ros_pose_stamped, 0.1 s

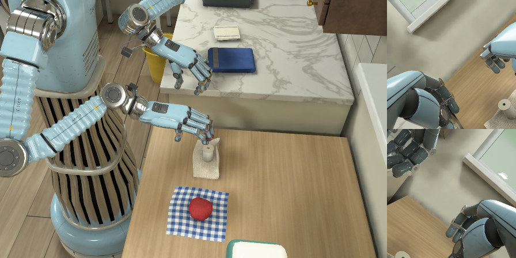R 439 -240 141, 28 -1 -96, 96 -5 28, 70, tips 16 46 128, 24 132 127, 7 132 127, -12 133 122, -27 136 106. L 412 -93 197, 0 0 -100, -98 21 0, 45, tips 16 -58 128, 25 -119 127, 6 -120 127, -11 -120 122, -28 -123 106. Camera 523 -1008 939, -7 70 -71, 100 10 0
right_pose: {position: {x: 0.4390, y: -0.2405, z: 0.1409}, orientation: {x: 0.718, y: 0.682, z: 0.097, w: 0.101}}
right_gripper: {position: 0.0699}
right_thumb: {thumb_x: 0.0164, thumb_y: 0.0459, thumb_z: 0.1277}
right_index: {index_x: 0.0244, index_y: 0.1323, index_z: 0.1272}
right_middle: {middle_x: 0.0067, middle_y: 0.1322, middle_z: 0.1269}
right_ring: {ring_x: -0.0116, ring_y: 0.1329, ring_z: 0.1222}
right_little: {little_x: -0.0273, little_y: 0.1357, little_z: 0.1060}
left_pose: {position: {x: 0.4120, y: -0.0935, z: 0.1968}, orientation: {x: 0.627, y: -0.779, z: 0.000, w: 0.000}}
left_gripper: {position: 0.0449}
left_thumb: {thumb_x: 0.0159, thumb_y: -0.0582, thumb_z: 0.1276}
left_index: {index_x: 0.0250, index_y: -0.1194, index_z: 0.1271}
left_middle: {middle_x: 0.0064, middle_y: -0.1197, middle_z: 0.1274}
left_ring: {ring_x: -0.0111, ring_y: -0.1203, ring_z: 0.1221}
left_little: {little_x: -0.0277, little_y: -0.1229, little_z: 0.1063}

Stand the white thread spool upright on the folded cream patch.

finished: true
